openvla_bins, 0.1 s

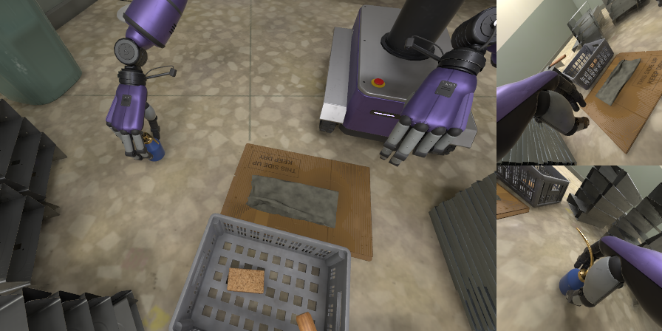R -400 -84 918, 0 58 82, -19 80 -57, 75, tips 26 29 218, 41 130 220, 11 130 219, -17 70 115, -37 68 104. L 452 -48 698, 0 67 74, 60 -59 54, 32, tips 26 -53 218, 41 -111 220, 11 -112 219, -17 -70 115, -37 -68 104. Camera 803, 0 -53 -85

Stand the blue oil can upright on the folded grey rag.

128 128 128 128 128 128 106 128 121 128 128 134 127 128 134 127 128 128 128 128 128 128 128 128 128 128 128 128 49 128 128 128 128 128 128 128 128 128 128 128 128 128 128 128
